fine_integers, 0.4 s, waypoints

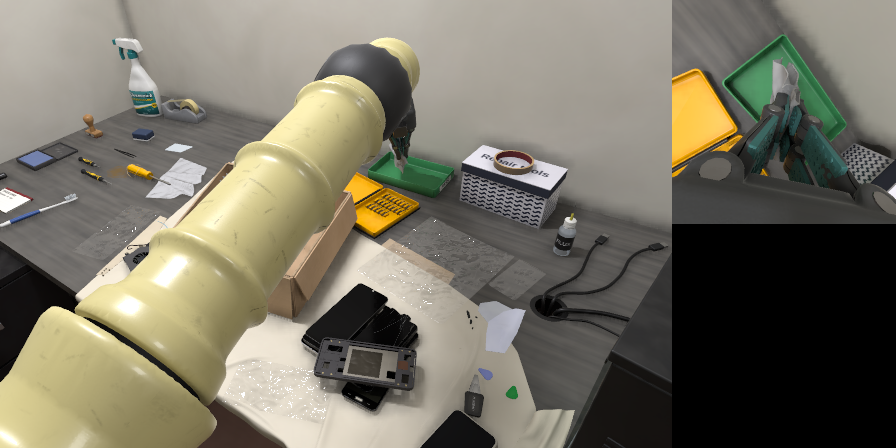R 983 -750 102, 33 -20 -92, -18 -97 15, 3. Camera -35 -426 667, 79 -11 -60, -18 -98 -5
98342,-75034,10196,29058,-2332,5305,280

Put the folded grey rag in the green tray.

97709,-77831,5834,28887,-861,5403,94
